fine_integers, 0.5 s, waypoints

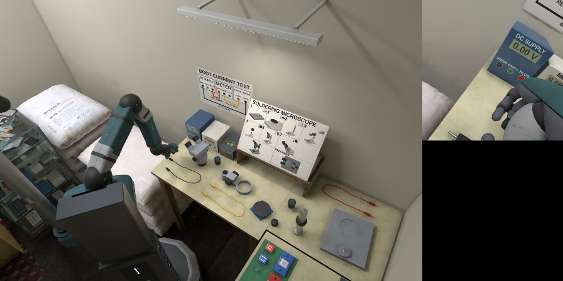R 437 -306 876, 17 12 -98, 53 -85 -1, 12, tips 17 28 106, 17 66 108, 6 43 74. Base. Camera -743 -348 2156, 68 -13 -72, -27 -96 -9
43716,-30582,87641,-29419,-8505,-3099,1194,1709,2771,10624,1748,6583,10768,641,4348,7430,0,0,0

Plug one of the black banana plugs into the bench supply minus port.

44830,-29396,84102,-29203,-9111,-3047,1191,1673,2700,10610,1749,6596,10761,640,4351,7444,3,0,0
